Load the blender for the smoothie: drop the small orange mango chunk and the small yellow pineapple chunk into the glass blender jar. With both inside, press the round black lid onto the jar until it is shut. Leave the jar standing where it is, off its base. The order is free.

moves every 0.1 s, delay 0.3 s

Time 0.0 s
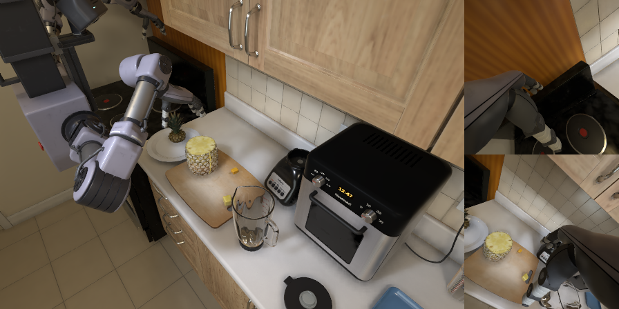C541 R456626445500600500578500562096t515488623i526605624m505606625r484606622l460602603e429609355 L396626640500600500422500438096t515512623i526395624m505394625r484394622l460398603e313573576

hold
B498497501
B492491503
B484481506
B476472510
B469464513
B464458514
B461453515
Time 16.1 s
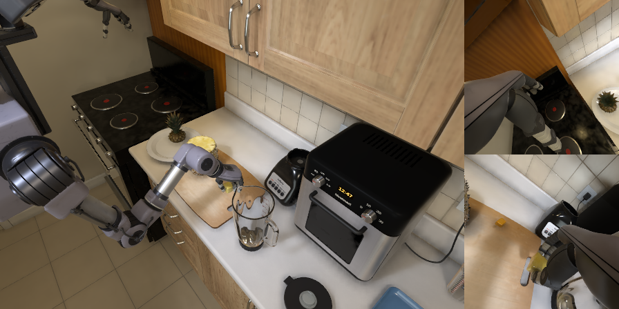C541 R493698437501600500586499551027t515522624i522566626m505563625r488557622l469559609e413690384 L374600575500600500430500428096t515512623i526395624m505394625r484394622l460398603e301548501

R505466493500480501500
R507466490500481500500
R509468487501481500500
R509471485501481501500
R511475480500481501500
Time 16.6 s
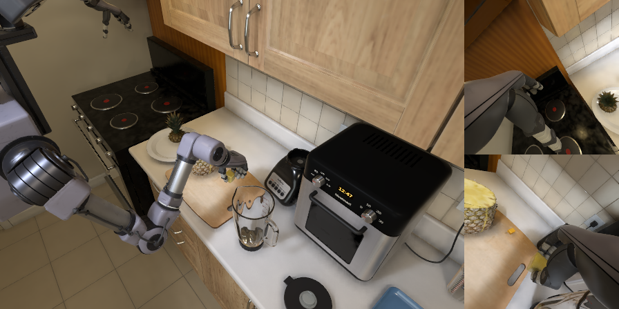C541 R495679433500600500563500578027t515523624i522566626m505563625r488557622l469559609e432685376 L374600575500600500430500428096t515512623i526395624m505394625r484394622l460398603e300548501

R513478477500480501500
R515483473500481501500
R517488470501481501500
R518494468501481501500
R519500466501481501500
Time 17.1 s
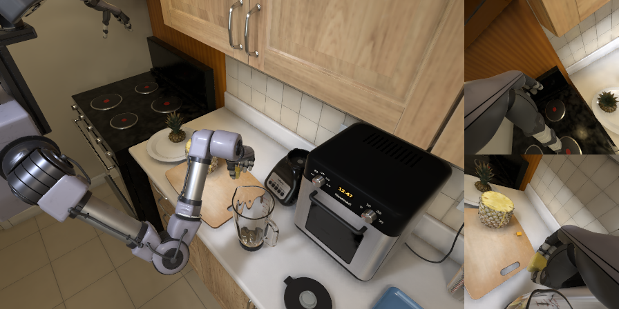C541 R500667424501600499535500594027t515522624i522566626m505563625r488557622l469559609e454670352 L374600575500600500430500428096t515512623i526395624m505394625r484394622l460398603e300548501

R519507465501481501500
R519511466501483500500
R516511472500487500500
R511509480500491500500
R506505490
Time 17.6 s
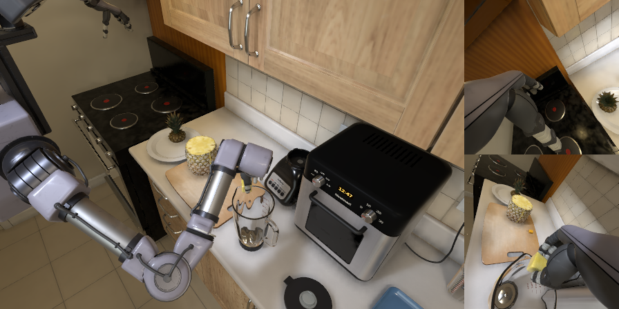C541 R508665407500600500500500600027t515523624i522566626m505563625r488557622l469559609e462647326 L374600575500600500430500428096t515512623i526395624m505394625r484394622l460398603e300548501

hold
hold
hold
hold
Rt502511498i499493498m500496499
Rt501504499i500498499m500499499
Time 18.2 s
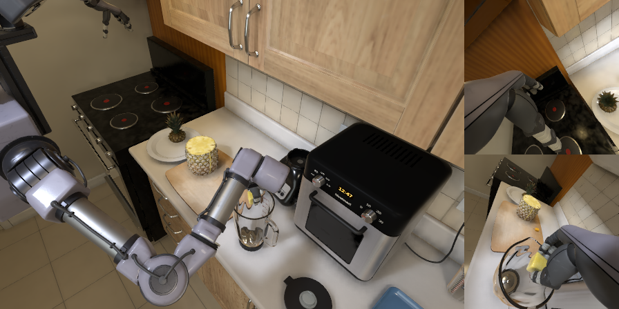C541 R513669398500600500486500599027t515523624i522566626m505563625r488557622l469559609e462641321 L374600575500600500430500428096t515512623i526395624m505394625r484394622l460398603e301548501

Rt500499500i500501500m500501500
Rr500501500l500501500
Rt500499500i500501500m500501500r500502500l500502500
Ri500501500m500501500
Rt500497500i500503500m500503500r500504500l499504500
Rt500495500i501507500m500508500r499508500l499507500
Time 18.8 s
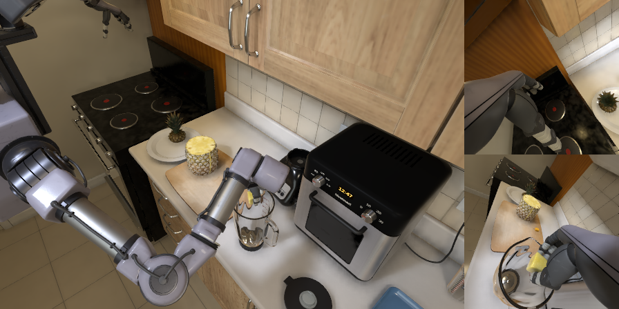C541 R513669398500600500486500599030t515521625i522567626m505564626r488558622l469559609e462641321 L374600575500600500430500428096t515512623i526395624m505394625r484394622l460398603e301548501

Rt500493500i501509500m500512500r499515500l498510500
Rt500492500i501510500m500513500r498519500l497517500
Ri501507500m500510500
Rt500497500r499508500l498510500
Rt500501500
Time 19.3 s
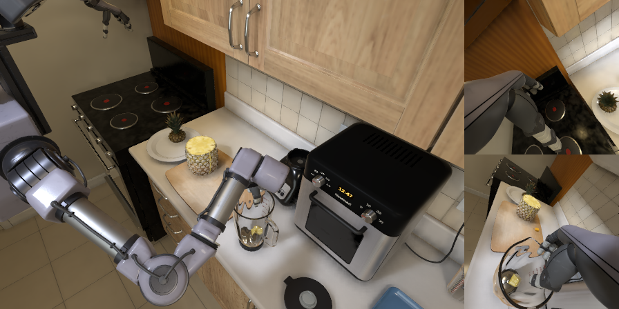C541 R513669398500600500486500599045t515515624i523576626m505574626r487570622l467569610e462641321 L374600575500600500430500428096t515512623i526395624m505394625r484394622l460398603e301548501

hold
R499500501
R498496508500499500500
R497492518t500499500i500502500m500501500r500502500l500501500
R495488531t500495500i500505500m500505500r500505500l499504500
